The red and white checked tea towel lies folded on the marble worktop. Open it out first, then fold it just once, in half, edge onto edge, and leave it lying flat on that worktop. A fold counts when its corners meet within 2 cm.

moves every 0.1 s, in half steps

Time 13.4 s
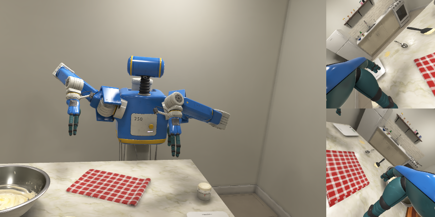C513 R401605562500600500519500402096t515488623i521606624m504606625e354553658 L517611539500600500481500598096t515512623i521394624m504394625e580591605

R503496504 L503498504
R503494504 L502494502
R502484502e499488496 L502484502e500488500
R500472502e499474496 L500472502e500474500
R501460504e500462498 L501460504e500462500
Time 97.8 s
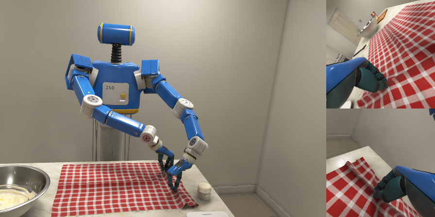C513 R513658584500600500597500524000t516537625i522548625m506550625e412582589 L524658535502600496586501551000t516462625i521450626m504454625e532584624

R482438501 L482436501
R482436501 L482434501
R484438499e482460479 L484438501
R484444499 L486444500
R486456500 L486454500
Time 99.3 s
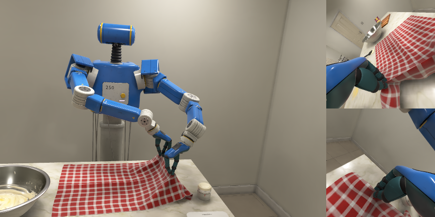C513 R508637584500600501597500524000t516537625i522548625m506550625e405570581 L518637535501600495586502551000t516461625i521450626m504454625e539576627

hold
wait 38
R496504501 L496504501
R496514501 L496512501
R494520501 L494518499
R492520499 L489520498e486506490
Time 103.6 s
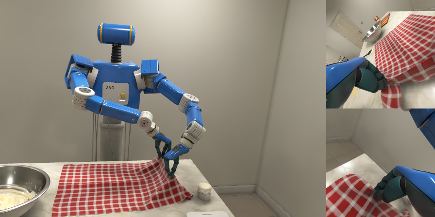C513 R508640583500600500597500524000t516537625i522548625m506550625e405571581 L518640534501600495586502551000t516461625i521450626m504454625e538578627

R479520495498502498500 L479518495e484506488
R466518493 L469516495e484508486
R458518493500500500500 L459518495
R456520493 L454520493
R456526493 L458524493
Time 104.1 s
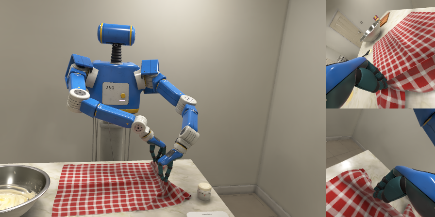C513 R500646581500600500597500523000t516537625i522548625m506550625e398574580 L511646533501600495586502551000t516461625i521450626m504454625e535580624

R460530492 L460528492
R465532496 L466532493
R473532496e484514503 L473532496
R477534498 L477532498
R484532499 L484530499
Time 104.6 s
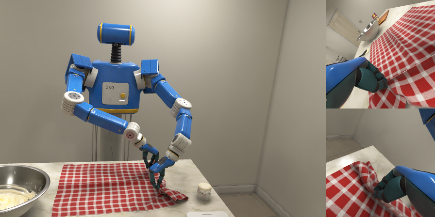C513 R493655579500600500597500523000t516537625i522548625m506550625e392579580 L503655530501600495586502551000t516461625i521450626m504454625e528584621

R490526502 L490526502
R498516502 L498516502
R513508506 L513508506
R526504510 L526504510
R533502513 L533500513
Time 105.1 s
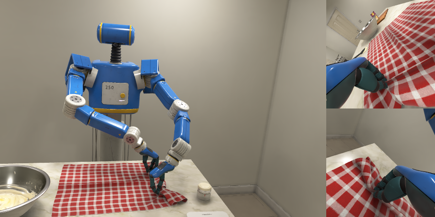C513 R494660580500600500597500523000t516537625i522548625m506550625e395582582 L505660531501600495586502551000t516461625i521450626m504454625e526587621

R534500513 L534498511
R538498512 L532498511
R540496512 L530498511
R543496513 L530496509
R543496513 L530496509
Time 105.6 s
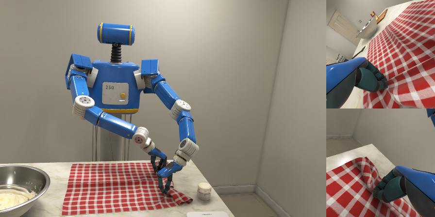C513 R504660582500600500597500523000t516537625i522548625m506550625e405584586 L513660533501600495586502551000t516461625i521450626m504454625e528587623

R538498512 L528496510
R532498511 L522496509
R522496509 L513496506
R511496506 L507496505
hold
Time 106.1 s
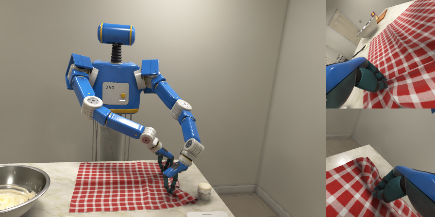C513 R513660584500600500597500523000t516537625i522548625m506550625e413585591 L519660534501600495586502551000t516461625i521450626m504454625e529586623

hold
hold
hold
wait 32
R498478502501500496500e492490491 L498478502499500496500
R499460504502500489500e481484481 L498460502503500491500e523474504
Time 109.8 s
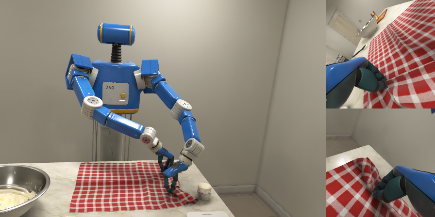C513 R513660584500600500597500523000t516536625i522548625m506550625e413584590 L519660535501600495586501551000t516461625i521450626m504454625e530586624

R499444504504500485500 L498444502504498485500
R499438506503500481500 L499436504505498481500
R499434506505500479500 L501434504505500479500
R499438506506500477500 L503434504505500479500
R503444506506500475500 L505440503504500477500
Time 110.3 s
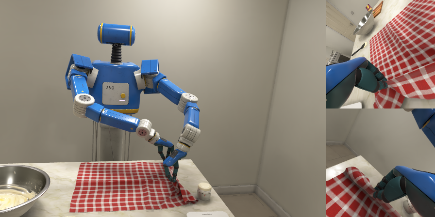C513 R514644585518598504596482523000t515536625i522548625m506550625e404581584 L521644535518598499585485551000t516461625i522450626m504454625e538575625

R505452505506500475500 L507448503506500475500t504463481
R507456507508500472500 L511454504507498470500
R511460506509500468500 L513456504507498468500
R513464508509500466500e483548519 L515460506509498466500
R513468508509500468500 L515466506509500466500
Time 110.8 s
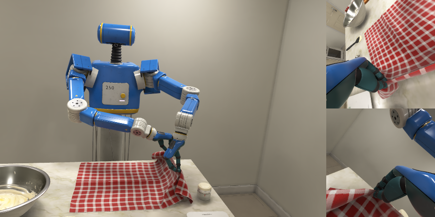C513 R518633586542590510588457521000t515536625i522548625m506550625e397589585 L526633536543590505577461550000t515460625i522449626m504454625e539565623

R511474506508500472500 L513472504507500470500
R509482505504500477500 L511478504505500479500
R505488505 L507486503504500487500
R501496506501500496500
R499496504
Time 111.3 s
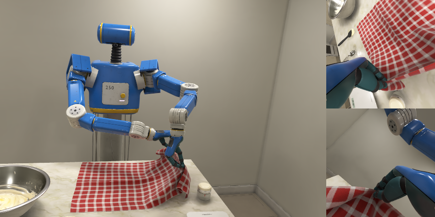C513 R521629587556582513580443519000t515536625i522548625m506550625e396597590 L529629537557582509569447549000t515460625i522449626m504454625e537561621

hold
hold
hold
hold
hold
hold
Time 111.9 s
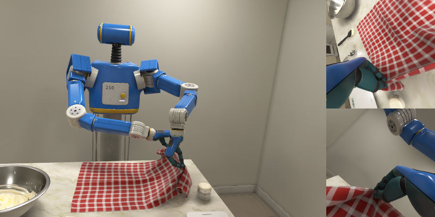C513 R521629587556582513579442519000t515536625i522548625m506550625e396597590 L529629537557582509569447548000t515460625i522449626m504454625e537561621

R509510507497500509500 L509508503497500509500e503506506
R520522511495500519500 L519520505495500517500e510514513
R527530514494500525500 L528530508492502526500
R527536514493500530500 L528534508493502530500
R522536513493500532500 L523534506493502530500
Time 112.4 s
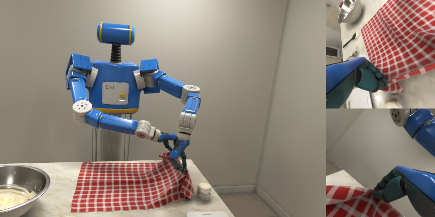C513 R526635588543590510588456521000t515536625i522548625m506550625e405590589 L533635538543590505577460550000t515460625i522450626m504454625e540565625

R511534508493500530500 L515532504492502528500
R492528503494500525500 L496528499492502524500
R478524500495500521500 L479522495493500519500
R465520498497500517500 L462518492495500517500
R457522495497500517500e492486487 L456520491495500517500
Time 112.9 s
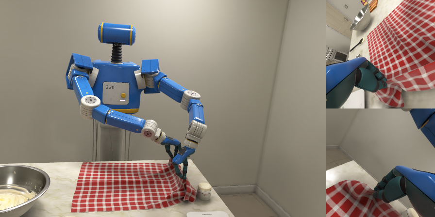C513 R524644587523597505595476522000t515537625i522548625m506550625e411583589 L531644538524597500584480551000t515460625i522449626m504454625e540573627

R459522497495500517500e496480487 L458522491495500517500
R465524498495500519500 L466524493495502517500
R473528498495498519500 L475526494495502517500
R478532500497500517500 L477530496495500517500
R482534503496500515500 L481534497496500515500
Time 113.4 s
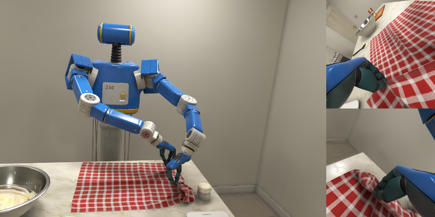C513 R516651585508600502597491523000t515537625i522548625m506550625e411580587 L523651536509600496586494551000t515460625i522449626m504454625e536580626

R484536503498500512500 L484534499496500511500
R486534502498500511500 L484532499497500509500
R484528503497500509500 L486526498497500507500
R482518503 L483514497
R480508501 L479506497
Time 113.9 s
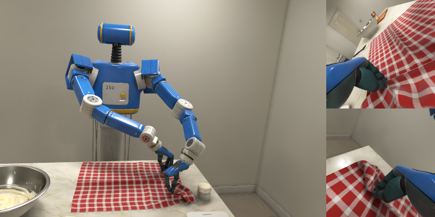C513 R512659585500600500597500523000t515537625i522548625m506550625e412583589 L520659535501600495586502551000t515460625i522449626m504454625e530586624

R480502501 L479502497
R482500501 L481498497
hold
hold
hold
